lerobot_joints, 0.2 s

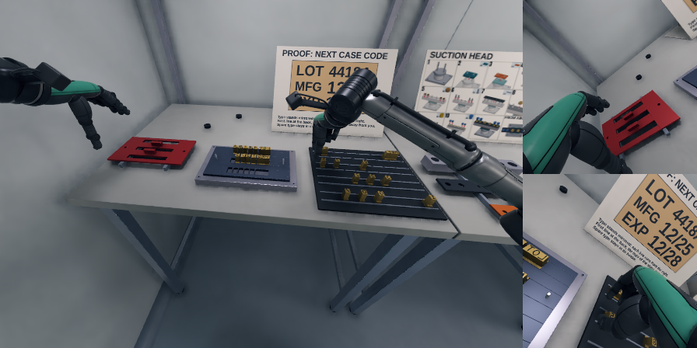R joints 81 43 -60 98 46 -85 55, 625 -185 61, 0 1 -100, 99 -16 0, 15, tips 15 25 124, 15 68 125, 7 43 74, -10 40 66, -22 39 59. L joints 86 73 -58 103 72 -59 22, 612 331 150, 24 -4 -97, -96 15 -24, 96, tips 15 12 123, 21 -106 124, 4 -106 125, -13 -107 122, -28 -104 102. Torso joints 180. Base. Camera 181 -5 373, 74 -4 -67, -5 -100 1
{"right_j1.pos": 81.4, "right_j2.pos": 43.5, "right_j3.pos": -60.2, "right_j4.pos": 98.1, "right_j5.pos": 46.4, "right_j6.pos": -85.2, "right_j7.pos": 54.6, "right_grip.pos": 16, "right_thumb_x.pos": 14.9, "right_thumb_y.pos": 25.3, "right_thumb_z.pos": 124.1, "right_index_x.pos": 15.4, "right_index_y.pos": 68.3, "right_index_z.pos": 125.1, "right_middle_x.pos": 6.6, "right_middle_y.pos": 43.1, "right_middle_z.pos": 74.1, "right_ring_x.pos": -10.1, "right_ring_y.pos": 40.5, "right_ring_z.pos": 66.4, "right_little_x.pos": -21.6, "right_little_y.pos": 38.7, "right_little_z.pos": 59.4, "left_j1.pos": 85.6, "left_j2.pos": 72.9, "left_j3.pos": -57.7, "left_j4.pos": 102.8, "left_j5.pos": 71.5, "left_j6.pos": -59.3, "left_j7.pos": 21.9, "left_grip.pos": 100, "left_thumb_x.pos": 15.1, "left_thumb_y.pos": 12.0, "left_thumb_z.pos": 123.1, "left_index_x.pos": 21.1, "left_index_y.pos": -105.7, "left_index_z.pos": 124.2, "left_middle_x.pos": 4.0, "left_middle_y.pos": -106.2, "left_middle_z.pos": 125.3, "left_ring_x.pos": -12.5, "left_ring_y.pos": -106.9, "left_ring_z.pos": 121.5, "left_little_x.pos": -28.1, "left_little_y.pos": -104.4, "left_little_z.pos": 102.2, "t1.pos": 180.1, "forward.pos": 0.0, "left.pos": 0.0, "turn_left.pos": 0.0}

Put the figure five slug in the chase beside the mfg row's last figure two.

{"right_j1.pos": 80.0, "right_j2.pos": 46.8, "right_j3.pos": -59.3, "right_j4.pos": 98.9, "right_j5.pos": 47.0, "right_j6.pos": -83.6, "right_j7.pos": 52.7, "right_grip.pos": 16, "right_thumb_x.pos": 14.9, "right_thumb_y.pos": 25.8, "right_thumb_z.pos": 124.2, "right_index_x.pos": 15.5, "right_index_y.pos": 67.4, "right_index_z.pos": 125.0, "right_middle_x.pos": 6.5, "right_middle_y.pos": 43.3, "right_middle_z.pos": 73.7, "right_ring_x.pos": -10.1, "right_ring_y.pos": 40.5, "right_ring_z.pos": 66.3, "right_little_x.pos": -21.3, "right_little_y.pos": 38.6, "right_little_z.pos": 59.4, "left_j1.pos": 85.6, "left_j2.pos": 72.8, "left_j3.pos": -57.7, "left_j4.pos": 102.8, "left_j5.pos": 71.5, "left_j6.pos": -59.4, "left_j7.pos": 21.9, "left_grip.pos": 100, "left_thumb_x.pos": 15.1, "left_thumb_y.pos": 12.0, "left_thumb_z.pos": 123.1, "left_index_x.pos": 21.1, "left_index_y.pos": -105.7, "left_index_z.pos": 124.2, "left_middle_x.pos": 4.0, "left_middle_y.pos": -106.2, "left_middle_z.pos": 125.3, "left_ring_x.pos": -12.5, "left_ring_y.pos": -106.9, "left_ring_z.pos": 121.5, "left_little_x.pos": -28.1, "left_little_y.pos": -104.4, "left_little_z.pos": 102.2, "t1.pos": 180.1, "forward.pos": 0.0, "left.pos": 0.0, "turn_left.pos": 0.0}
